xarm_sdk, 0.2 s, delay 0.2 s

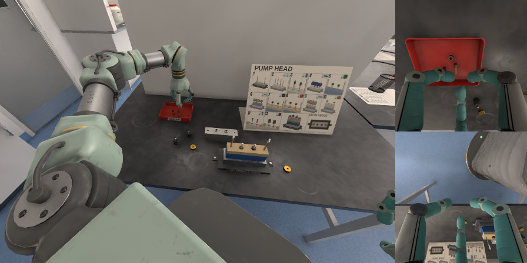R 326 -203 1032, 0 0 -100, 0 100 0, 41, tips 0 -29 146, 24 14 146, -24 14 146. L 538 490 894, 0 0 -100, 87 -49 0, 26, tips 0 21 132, 19 -10 133, -18 -10 132. Base. Head 37 46. Camera 90 50 1332, 56 42 -72, 60 -80 0
right.set_servo_cartesian([326.1, -202.9, 1032.3, -179.9, -0.1, -180.0])
right.set_gripper_position(242)
right.move_thumb(0.0, -28.7, 146.2)
right.move_index(24.3, 14.0, 146.4)
right.move_middle(-24.3, 14.0, 146.4)
left.set_servo_cartesian([538.5, 489.7, 894.4, 179.7, 0.1, 60.5])
left.set_gripper_position(155)
left.move_thumb(0.0, 21.0, 132.2)
left.move_index(18.7, -10.2, 132.6)
left.move_middle(-17.9, -10.2, 132.5)
base.move(0.0, 0.0, 0.0)
head.move(36.8, 45.8)

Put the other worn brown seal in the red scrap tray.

right.set_servo_cartesian([326.4, -203.1, 1032.1, -180.0, -0.1, -180.0])
right.set_gripper_position(244)
right.move_thumb(0.0, -28.9, 146.2)
right.move_index(24.5, 14.2, 146.5)
right.move_middle(-24.5, 14.2, 146.5)
left.set_servo_cartesian([516.3, 361.3, 932.4, 179.9, 0.2, 60.5])
left.set_gripper_position(156)
left.move_thumb(0.0, 20.5, 132.2)
left.move_index(17.9, -9.6, 132.6)
left.move_middle(-17.2, -9.9, 132.4)
head.move(36.7, 45.8)
